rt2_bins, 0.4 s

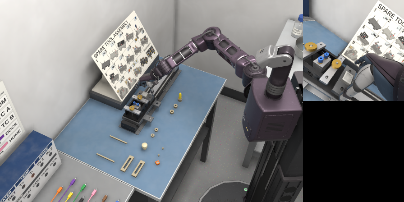R 527 -392 975, 7 14 -99, 85 -52 -1, 60, tips 13 -10 103, 13 88 104, 5 37 62, -9 33 56, -18 33 50. Base. Camera 531 916 2391, -2 -66 -75, -100 5 -2

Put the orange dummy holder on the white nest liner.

0 123 165 152 123 129 212 176 128 143 129 128 114 129 128 128 128 128 128 128 128 128 128 128 128 128
